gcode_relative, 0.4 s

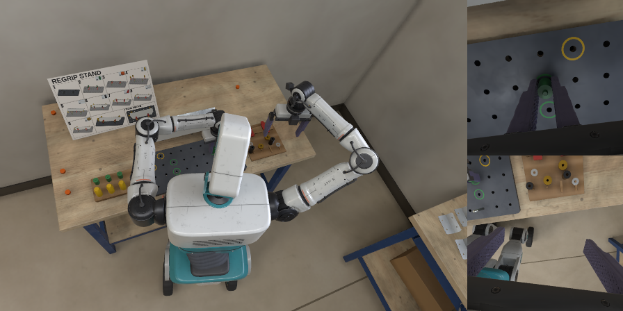R 372 -292 294, 0 0 -100, 0 -100 0, 128. L 448 -40 18, 0 0 -100, 28 -96 0, 20. Base. Camera -295 123 1328, 47 -17 -87, -8 -99 15

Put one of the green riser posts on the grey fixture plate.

T2 G91 G1 X-0.1 Y0.0 Z-2.1 A0.0 B0.0 C0.0 S0.1
